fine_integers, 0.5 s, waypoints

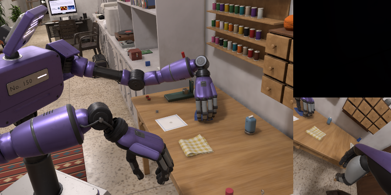R 971 -125 147, 1 0 -100, 82 57 0, 46, tips 27 46 218, 37 118 220, 7 118 219, -22 119 212, -49 122 191. L 925 611 27, 1 0 -100, -41 91 -1, 63, tips 26 -36 218, 37 -125 220, 7 -126 219, -22 -126 213, -48 -131 191. Camera 1422 -812 860, -48 77 -42, 86 50 -9
97067,-12530,14699,14521,27797,16,4581,2667,4562,21763,3657,11751,21954,696,11776,21916,-2177,11852,21244,-4850,12190,19064,92545,61055,2669,-6497,30602,-65,6288,2555,-3603,21778,3664,-12468,21953,672,-12554,21932,-2221,-12640,21276,-4767,-13098,19140

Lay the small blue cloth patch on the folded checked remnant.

97089,-12549,14696,14521,27806,11,4611,2681,4594,21739,3655,11753,21957,697,11775,21911,-2176,11857,21240,-4850,12194,19062,92568,60964,2431,-6484,30597,-156,4499,2652,-4365,21791,3661,-11337,21956,676,-11573,21932,-2218,-11657,21275,-4767,-12440,19139
